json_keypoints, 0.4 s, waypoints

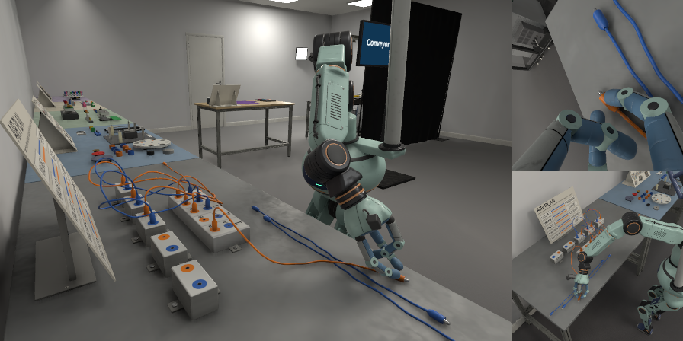R 375 558 31, -25 62 -75, 29 -69 -67, 26, tips 0 29 103, 15 9 147, -15 9 146. Base. Camera 904 837 390, -53 -80 -30, -83 55 1
{"arm": {"points": [405.4, 483.7, 121.0, 368.4, 573.5, 46.9, 381.8, 541.6, 16.0], "thumb": [0.0, 28.7, 102.5], "index": [14.7, 8.7, 146.6], "middle": [-15.3, 8.9, 146.3]}, "base": [0.0, 0.0, 0.000]}

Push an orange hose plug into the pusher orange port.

{"arm": {"points": [405.2, 483.8, 101.7, 368.5, 573.7, 27.6, 381.8, 542.2, -3.0], "thumb": [0.0, 28.6, 102.4], "index": [15.0, 8.3, 145.9], "middle": [-15.2, 8.9, 146.4]}}
